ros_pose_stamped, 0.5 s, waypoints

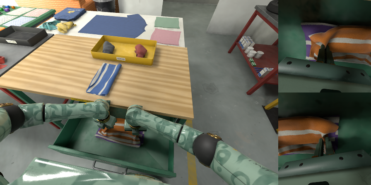R 362 72 729, 0 0 -100, 16 -99 0, 8. L 366 238 727, 0 0 -100, -18 -98 0, 3. Base. Head 10 52. Camera 127 13 1406, 61 11 -79, 17 -99 0
right_pose: {position: {x: 0.3617, y: 0.0719, z: 0.7287}, orientation: {x: 0.997, y: 0.079, z: 0.001, w: 0.000}}
right_gripper: {position: 0.0083}
left_pose: {position: {x: 0.3658, y: 0.2375, z: 0.7267}, orientation: {x: -0.996, y: 0.089, z: -0.002, w: 0.001}}
left_gripper: {position: 0.0030}
base: {forward: 0.0000, left: 0.0000, turn_left: 0.000}
head: {pan: 0.173, tilt: 0.907}

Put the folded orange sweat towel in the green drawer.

right_pose: {position: {x: 0.3619, y: 0.0719, z: 0.7242}, orientation: {x: 0.997, y: 0.079, z: 0.001, w: 0.000}}
right_gripper: {position: 0.0000}
left_pose: {position: {x: 0.3663, y: 0.2378, z: 0.7224}, orientation: {x: -0.996, y: 0.090, z: -0.002, w: 0.001}}
left_gripper: {position: 0.0000}
base: {forward: 0.0000, left: -0.0001, turn_left: 0.000}
